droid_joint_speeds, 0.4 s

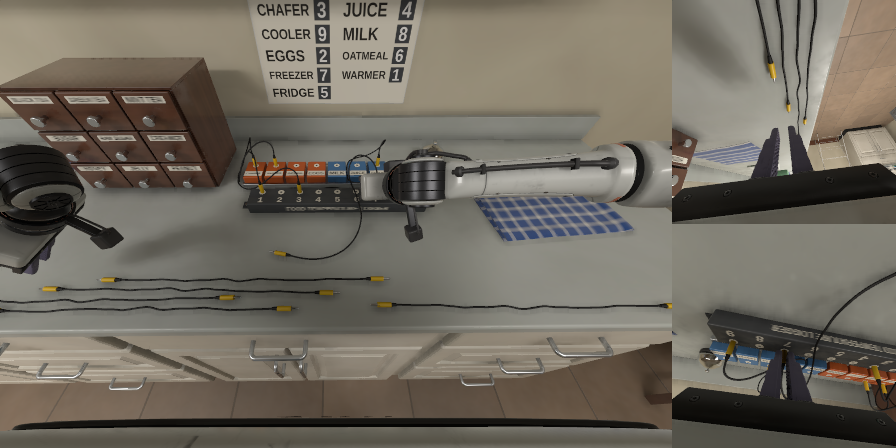R joints 91 34 -106 110 37 -66 88, 591 -101 57, 73 7 -68, -10 100 0, 9. L joints 117 74 -129 120 58 -107 -47, 367 534 85, -1 71 -71, -100 -1 0, 17. Torso joints 398. Base. Head 0 50. Camera 145 0 449, 64 0 -77, 0 -100 0

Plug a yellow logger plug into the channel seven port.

[0.05, 0.01, -0.01, 0.02, 0.03, 0.00, 0.01, 0.82, -0.01, 0.01, -0.01, 0.01, -0.01, 0.01, 0.01, 0.87, 0.007, 0.000, 0.000, 0.000, 0.00, 0.00]
